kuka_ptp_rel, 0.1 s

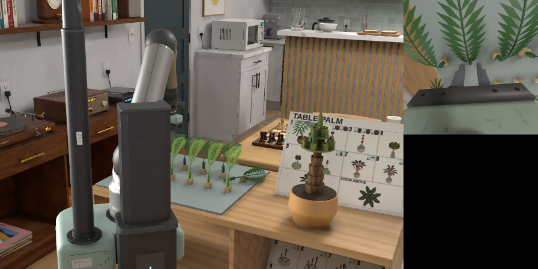R joints 31 36 13 93 -9 53 30, 551 -209 98, -2 1 -100, -72 -70 0, 26. Torso joints 516. Base. Camera -1272 202 686, 92 -28 -28, -28 -96 2

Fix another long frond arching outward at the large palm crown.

PTP_REL {A1 -0.13, A2 0.48, A3 -0.15, A4 0.17, A5 -0.10, A6 -0.63, A7 0.09}
